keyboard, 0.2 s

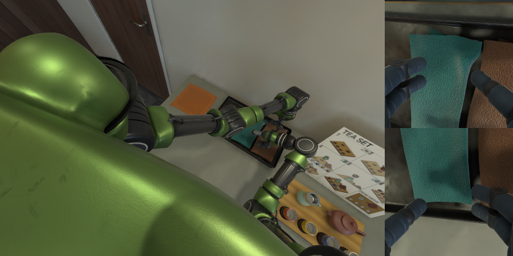R 358 710 255, -21 93 29, 75 34 -56, 50, tips 0 -34 146, 12 33 147, -12 33 147. L 461 711 394, -21 93 29, 75 34 -56, 49, tips 0 34 146, 12 -33 147, -12 -33 147. Base. Head 37 65. Camera 807, 0 91 42, 100 0 0

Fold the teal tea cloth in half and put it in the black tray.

R> a1 L> a1
